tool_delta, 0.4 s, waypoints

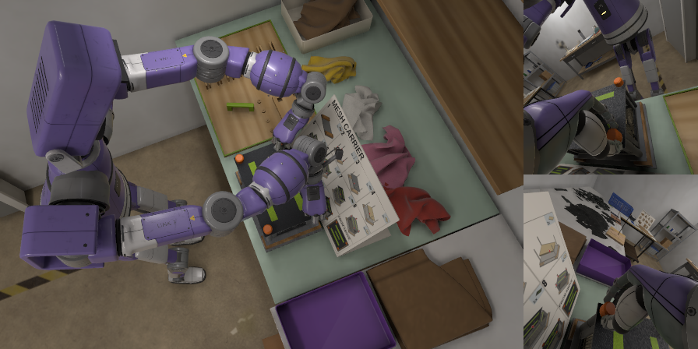R 96 1226 345, 0 100 0, 10 0 -100, 19, tips 14 29 124, 24 63 125, 5 63 126, -10 43 56. L 9 1224 569, 0 100 0, 68 0 73, 20, tips 16 -28 125, 23 -62 125, 5 -63 125, -10 -43 56. Base. Camera 1414, -5 94 35, 100 5 0

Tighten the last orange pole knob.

R500501500500500437507t500496500i500504500m500505500r500500500 L500500501500500439507t500502500i500497500m500497500r500500500 B500500500
